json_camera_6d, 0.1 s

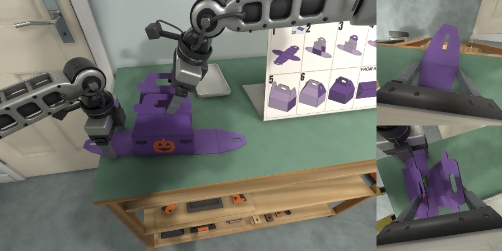R -41 -82 469, -39 52 77, -2 -83 55, 97. L -202 44 515, 0 67 74, -3 -74 67, 89. Base. Head -10 48. Camera 424, 0 -67 -74
{"right": {"position": [-0.041, -0.082, 0.469], "rotation": [-0.922, -0.194, -0.335, -0.024, -0.835, 0.550], "gripper": 0.097}, "left": {"position": [-0.202, 0.044, 0.515], "rotation": [-1.000, 0.020, -0.017, -0.026, -0.744, 0.668], "gripper": 0.089}, "base": [0.000, 0.000, 0.000], "head": [-0.183, 0.838]}

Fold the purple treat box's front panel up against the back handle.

{"right": {"position": [-0.041, -0.062, 0.448], "rotation": [-0.915, -0.230, -0.333, -0.020, -0.797, 0.604], "gripper": 0.064}, "left": {"position": [-0.203, 0.044, 0.515], "rotation": [-1.000, 0.018, -0.013, -0.022, -0.745, 0.667], "gripper": 0.080}, "base": [0.000, 0.000, 0.000], "head": [-0.183, 0.838]}
